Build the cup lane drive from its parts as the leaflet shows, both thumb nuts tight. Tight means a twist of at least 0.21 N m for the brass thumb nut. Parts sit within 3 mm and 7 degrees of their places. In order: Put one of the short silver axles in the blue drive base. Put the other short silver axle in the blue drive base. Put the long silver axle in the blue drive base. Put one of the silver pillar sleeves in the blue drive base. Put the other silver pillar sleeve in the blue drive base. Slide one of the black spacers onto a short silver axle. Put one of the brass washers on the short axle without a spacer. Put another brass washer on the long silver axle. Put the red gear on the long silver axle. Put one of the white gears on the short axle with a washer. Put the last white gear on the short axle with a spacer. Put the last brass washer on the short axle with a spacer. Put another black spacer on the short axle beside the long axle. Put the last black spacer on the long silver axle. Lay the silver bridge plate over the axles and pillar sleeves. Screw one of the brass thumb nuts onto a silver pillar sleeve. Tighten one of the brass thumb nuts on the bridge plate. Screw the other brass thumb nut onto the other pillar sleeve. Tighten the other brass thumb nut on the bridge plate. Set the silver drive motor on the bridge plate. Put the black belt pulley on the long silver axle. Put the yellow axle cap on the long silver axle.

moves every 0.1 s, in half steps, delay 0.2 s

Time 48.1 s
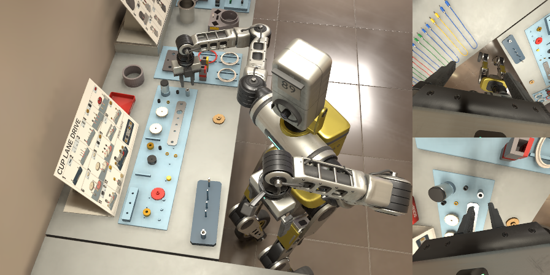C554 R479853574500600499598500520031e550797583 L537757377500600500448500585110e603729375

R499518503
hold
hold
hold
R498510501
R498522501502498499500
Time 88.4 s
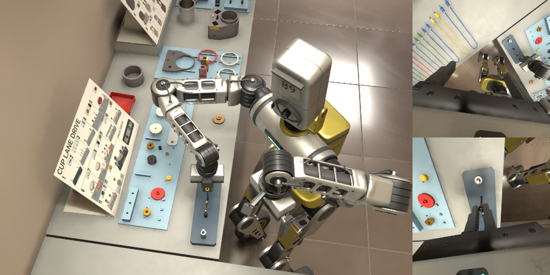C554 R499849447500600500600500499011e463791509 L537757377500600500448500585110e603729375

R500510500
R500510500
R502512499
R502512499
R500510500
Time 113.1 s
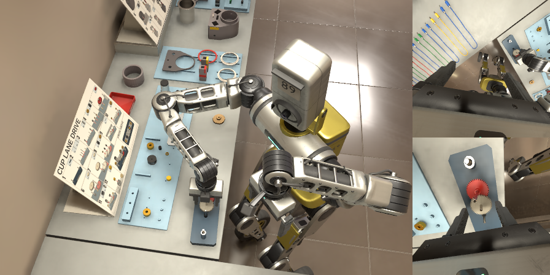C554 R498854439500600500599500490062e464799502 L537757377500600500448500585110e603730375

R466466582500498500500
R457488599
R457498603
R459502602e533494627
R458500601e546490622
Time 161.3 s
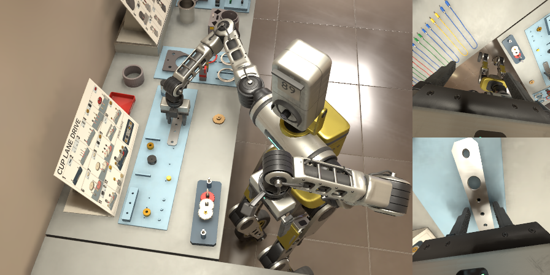C554 R468870537500600500599500484039e519790582 L537757377500600500448500585110e603730375

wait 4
R500480500
R499456498
R501428493500494500500
R504410485500486500500
R509414470500474500500
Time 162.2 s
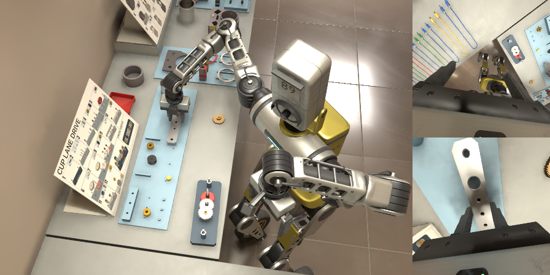C554 R468863537500600500599500485039e520789583 L537757377500600500448500585110e603730375

R513428455500460500500
R516452445502450499500e467514494
R515474444502448499500
R515488444499448498500
R517496443499450498500
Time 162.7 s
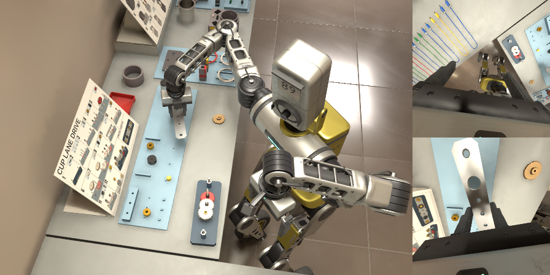C554 R472844526499600500598500520039e518790582 L537757377500600500448500585110e603730375

R517498443500450500500
R517500443498448501500
R517500443498448501500
R517500443500450500500
R517500443500450500500
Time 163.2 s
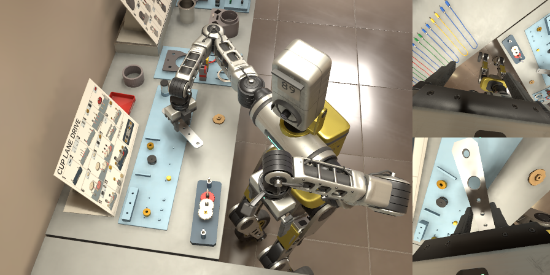C554 R477843509500600500573500568039e502791576 L537757377500600500448500585110e603730375

R517500443499448498500
R518498445499448498500
R518498445500450500500
R518500445500450500500
R515500444500450500500
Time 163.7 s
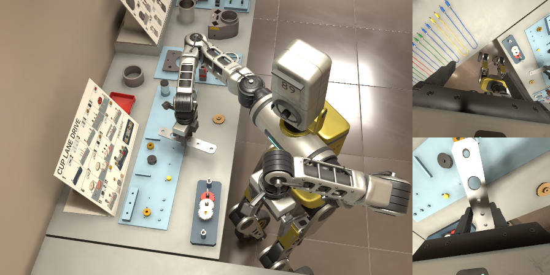C554 R481843494500600500536500593039e490793567 L537757377500600500448500585110e603730375

R515498444498450501500e452498444
R517498443498448501500e456494443
R517500443500448500500
R517500443500450500500
R518500445499450498500
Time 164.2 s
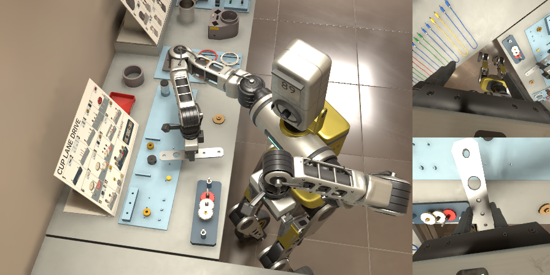C554 R486843479500600500487500599039e476793552 L537757377500600500448500585110e603730375

R518498445499448498500
R517498443500448500500
R517500443500450500500
R518500445500450500500
R516500445498450501500
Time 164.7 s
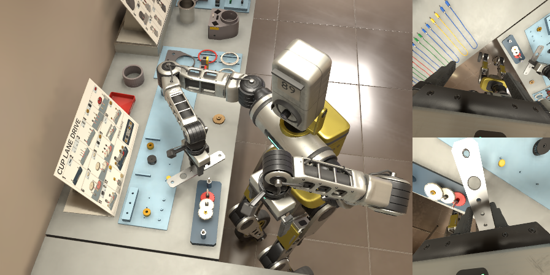C554 R490843463500600500441500581039e466794532 L537757377500600500448500585110e603730375

R516498445498448501500
R518500445500448500500e493494438
R517500443500450500500
R515504444500450500500
R515514448500452500500
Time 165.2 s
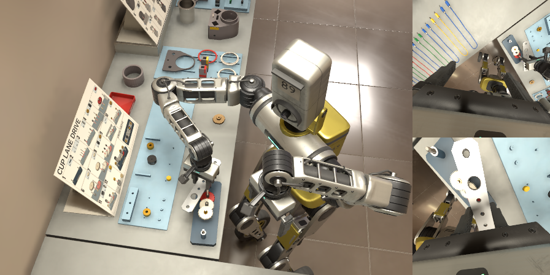C554 R495844446500600501408500539039e463794509 L537757377500600500448500585110e603730375

R513522455498460501500
R508528473497476499500
R503528492
R500516500500500500500
hold
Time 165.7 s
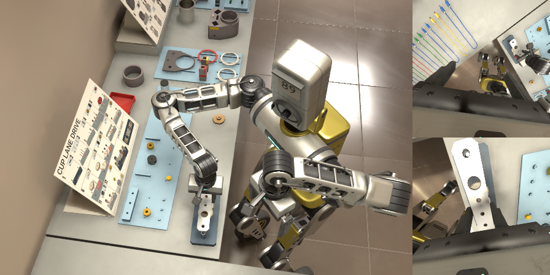C554 R498849436500600500400500510039e464797500 L537757377500600500448500585110e603730375

R502500499
hold
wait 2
R500500500
R498504501
R498506501
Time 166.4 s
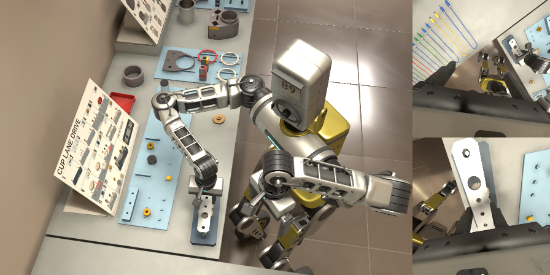C554 R498851436500600500401500510039e464798499 L537757377500600500448500585110e603730375

R500508500
R500508500
R500508500
R500510500
R501512502
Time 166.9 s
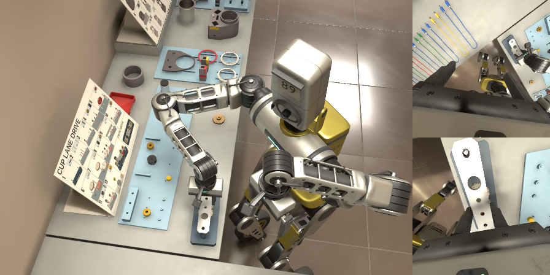C554 R498853436500600500401500510039e464799499 L537757377500600500448500585110e603730375

R501514502500500500500
R501510502
R501510502
R501510502
R501510502
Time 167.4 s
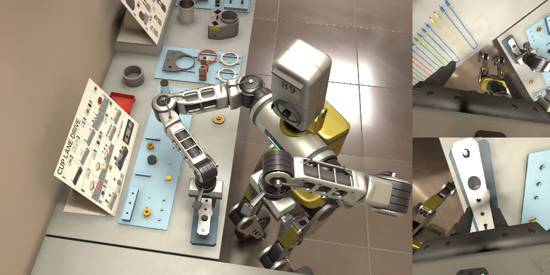C554 R498855436500600499401500510039e464800500 L537757377500600500448500585110e603730375

R501510502
hold
R499502503
hold
hold
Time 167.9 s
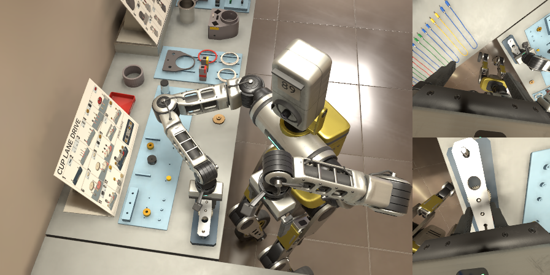C554 R498858436500600500401500510039e464802500 L537757377500600500448500585110e603730375

R501502502500500500510
R501502502500500500509
hold
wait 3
R500478500
R497454503500502500500
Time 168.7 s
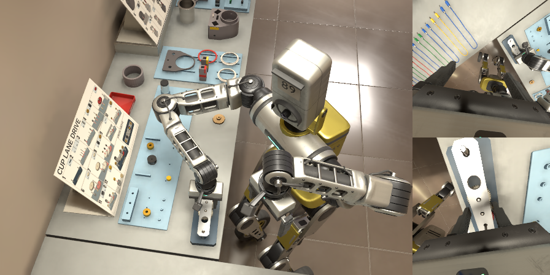C554 R498858436500600499401500510048e464802500 L537757377500600500448500585110e603730375

R484440520500512500500
R467438540502522499500
R451458562500534500500
R438484579500544500500
R433498587502548499500
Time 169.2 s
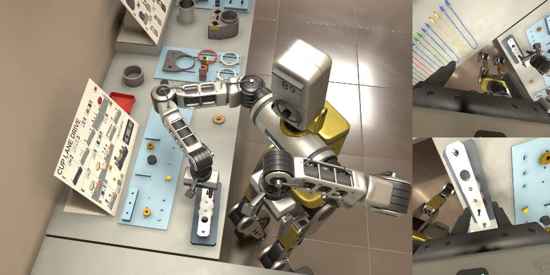C554 R493845442500600500402500522048e463796505 L537757377500600500448500585110e603730375

R433502587502548499500
R433502587500548500500
R433500587500548500500
R432500586501548502500
R432500586503548501500
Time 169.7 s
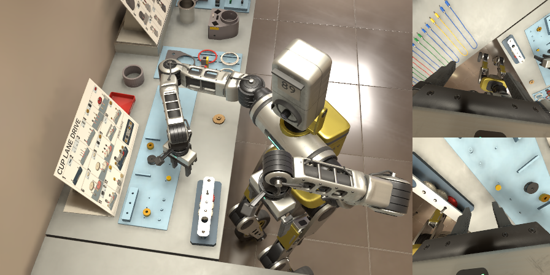C554 R475844466500600499423501563048e467795535 L537757377500600500448500585110e603730375

R432500586502548499500
R432500586500548500500
R434504585501548502500
R436512584501546502500
R446528571500538500500
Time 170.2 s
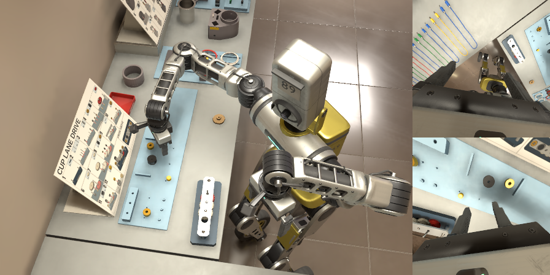C554 R456844490500600499460501591048e479794557 L537757377500600500448500585110e603730375

R457542553500530500500
R472556536503520501500
R483560520503512501500
R491552510500506500500
R497538503
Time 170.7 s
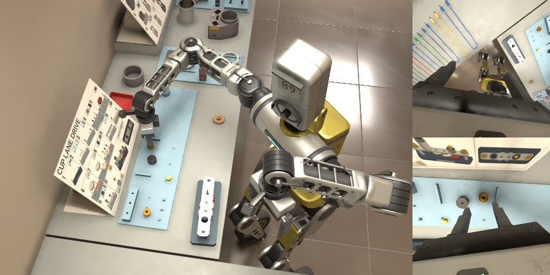C554 R444855506500600500488500599048e486795564 L537757377500600500448500585110e603730375

R500522500
hold
R500500500
hold
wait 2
R500500500500500500492
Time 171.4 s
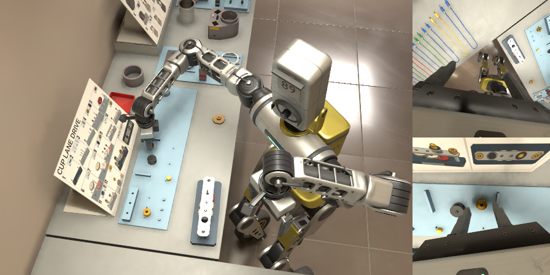C554 R443862507500600500490500599048e486796564 L537757377500600500448500585110e603730375

hold
hold
hold
R500504500
R500512500
R500520500
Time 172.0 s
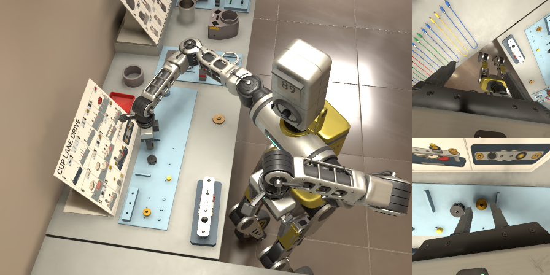C554 R443862507500600500490500599040e486796564 L537757377500600500448500585110e603730375

R501524502
R501524502
R500518500
R498510501
R500504500
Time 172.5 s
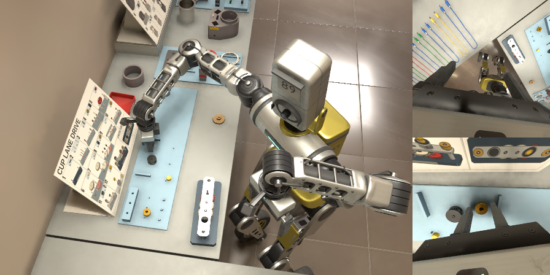C554 R443868507500600500490500599040e485797563 L537757377500600500448500585110e603730375

R500502500
hold
hold
R500500500500500500460
hold
hold
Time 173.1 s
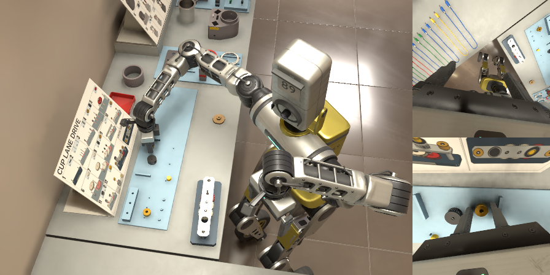C554 R443869507500600500490500599040e485798563 L537757377500600500448500585110e603730375

hold
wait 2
R502478499
R501454497
R505426491501498502500
R512410477500494500500
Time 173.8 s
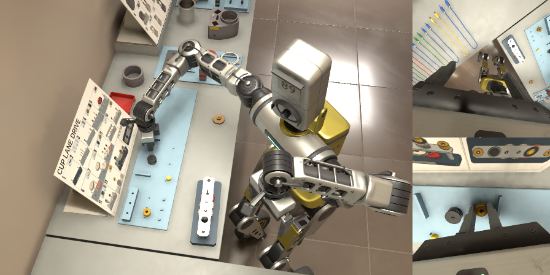C554 R443867507500600500490500599026e485797563 L537757377500600500448500585110e603730375

R523418453500484500500e483484486
R537440430500476500500e470488471
R546468415502472499500e461496460
R550488409501470497500e456502447
R551496404499468498500e455500441
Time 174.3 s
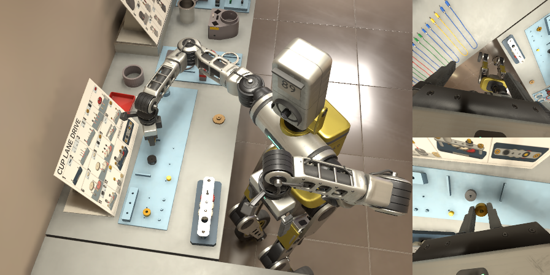C554 R448847497499600500479500598026e483794561 L537757377500600500448500585110e603729375

R552500404498468501500e456502434
R553500406500470500500
R551500406500470500500
R551500404499468498500
R553500406499468498500
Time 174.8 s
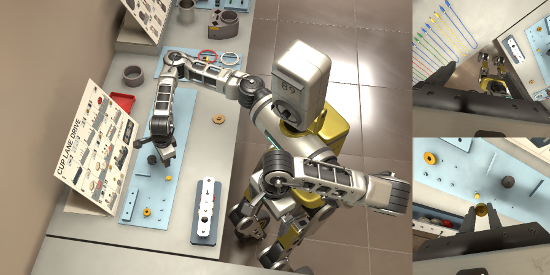C554 R464845468500600501448499586026e468794537 L537757377500600500448500585110e603730375

R553500406498470501500
R551500404498470501500
R551500404500468500500
R551500406500468500500
R551500406498468501500
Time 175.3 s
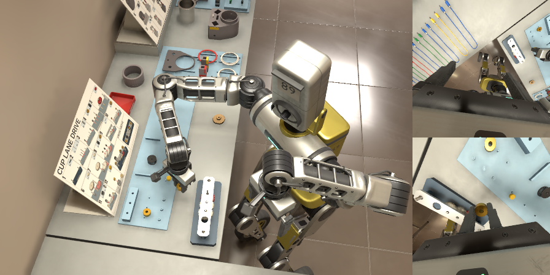C554 R477845444500600500427500569026e463795515 L537757377500600500448500585110e603730375

R551500406497470499500
R547504412497472499500
R541508424498474501500
R530516448500482500500
R516520471500492500500
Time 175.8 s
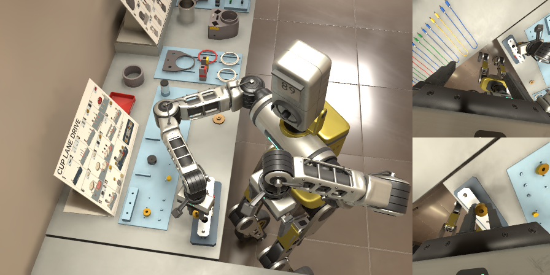C554 R492846416500600500409500542026e469796482 L537757377500600500448500585110e603730375

R504514489498496501500
hold
hold
hold
R500500500
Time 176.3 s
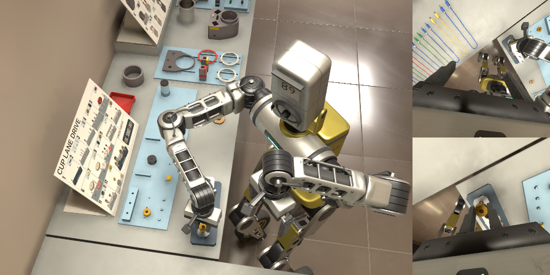C554 R496849411499600500406500535026e470797478 L537757377500600500448500585110e603730375

R500502500
R500506500501502497500
R500508500
R500508500
R500508500
R500508500
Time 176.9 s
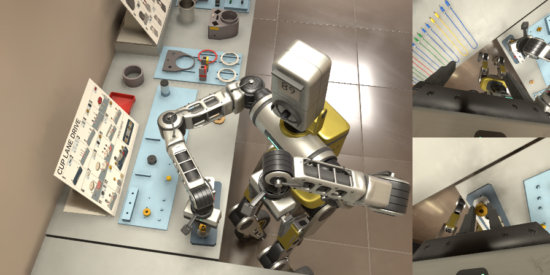C554 R496851411501600500407501536026e470798478 L537757377500600500448500585110e603730375

R500508500
R501510502
R501510502
R499508503
R499506503
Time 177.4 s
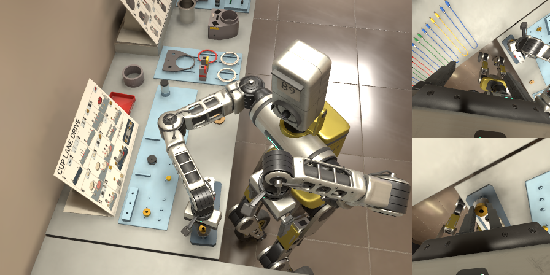C554 R496853411501600500407501536026e470799478 L537757377500600500448500585110e603730375

hold
hold
R501500502500506500500
R501500502500518500500
R501500502502552499500
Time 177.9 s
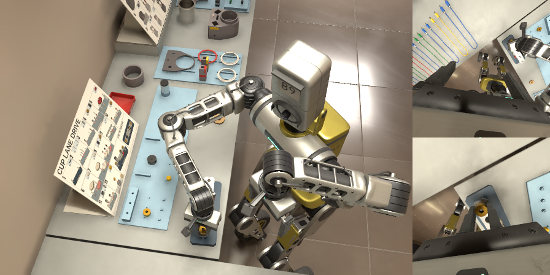C554 R496854410500600500407501537026e470800478 L537757377500600500448500585110e603730375

R501500502502586499500
R501500502500600500500
R501500502500602500500
R501500502502604499500
R501500502500604500500
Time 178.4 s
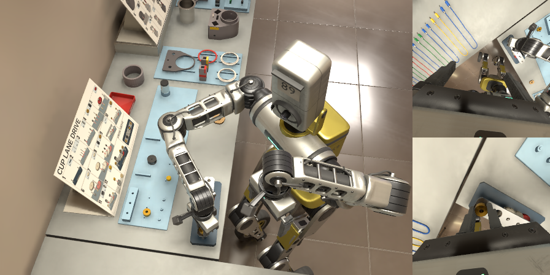C554 R495854410500600499450501586026e471801478 L537757377500600500448500585110e603730375

R501500502500604500500
R501500502500604500500
R501500502500604500500
R501500502499604498500
R501500502500604500500
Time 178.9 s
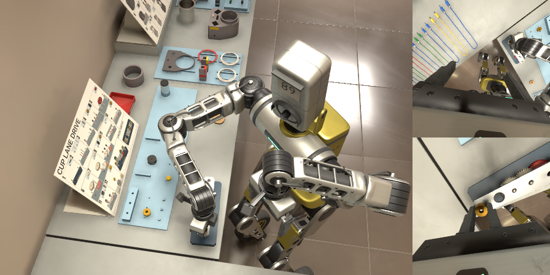C554 R495854411500600499545501589026e471802479 L537757377500600500448500585110e603730375

R500500500500604500500
R500500500500602500500
R500500500500602500500
R500500500500604500500
R500500500500604500500
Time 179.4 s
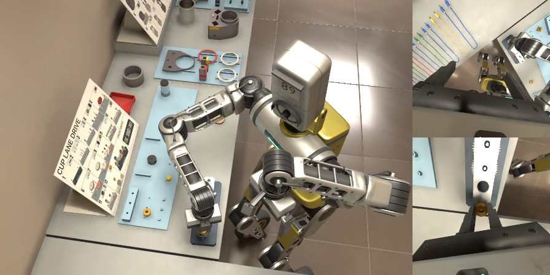C554 R496854411500600500600500501026e471805478 L537757377500600500448500585110e603730375

R498500501500604500500
R498500501500604500500
R498500501500604500500
R498500501500604500500
R498500501500604500500
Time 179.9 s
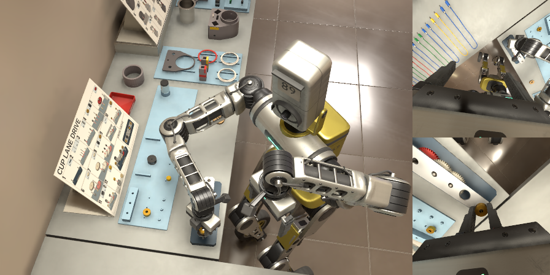C554 R496854411500600500564500423026e472807478 L537757377500600500448500585110e603730375

R498500501500604500500
R498500501500604500500
R499500503500604500500
R499500503500604500500
R499500503500596500500
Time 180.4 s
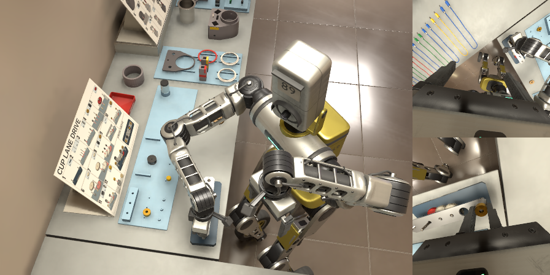C554 R496854411500600500461500408026e473811478 L537757377500600500448500585110e603730375

R499500503500558500500
R499500503500520500500
hold
hold
R500500500
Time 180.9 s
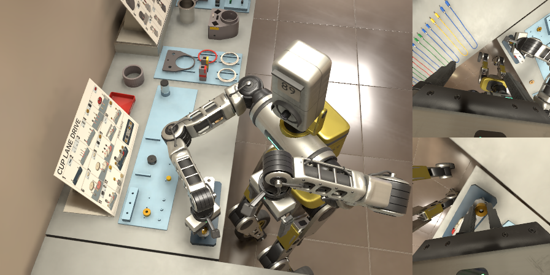C554 R496854410500600500424500436026e473812478 L537757377500600500448500585110e603730375

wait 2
R500500500500500500500
R500500500500500500510
R499500503500494500500
R499500503500486500500
R498500501500456500500
